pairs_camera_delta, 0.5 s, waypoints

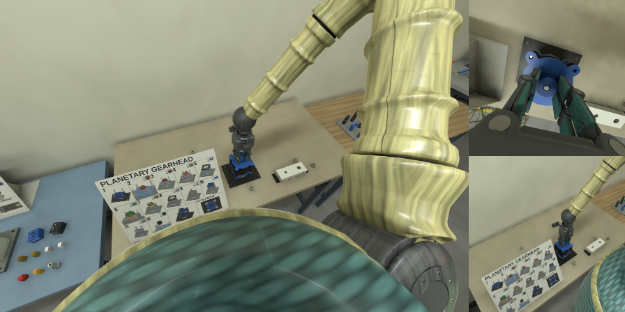R 34 4 812, -1 59 80, 93 -28 22, 33. Base. Head -21 53. Camera 793, 0 -60 -80

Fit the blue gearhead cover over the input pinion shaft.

position x=-1 y=+7 z=+9 rotation rx=+0.0 ry=+0.1 rz=+0.0 grip=-33
